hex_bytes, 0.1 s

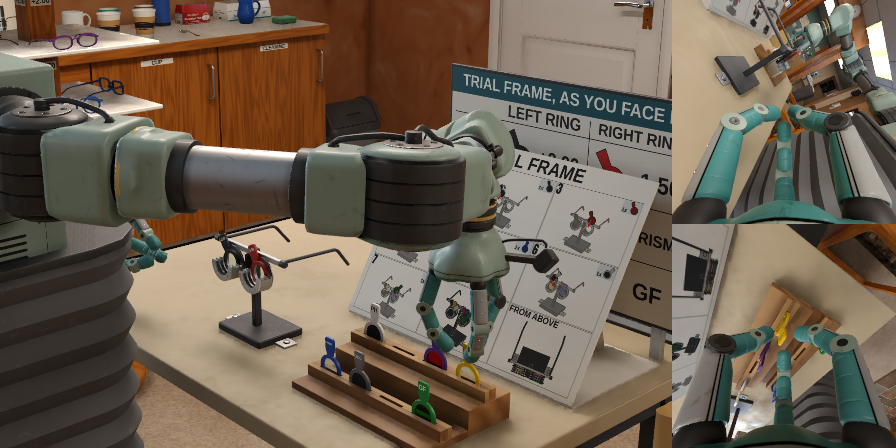R 153 534 1184, 0 100 0, -76 0 -65, 28, tips 0 -22 147, 19 11 147, -19 11 146. L -273 529 1497, 78 11 -62, 9 -99 -6, 11, tips 0 14 147, 12 -7 146, -12 -7 146. Base. Camera 633, 0 31 95, 100 0 0

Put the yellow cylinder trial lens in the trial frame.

8087FD806800800800CCF800800800800800800800800800800800800800800800EAE800800800800800800800800800800800800
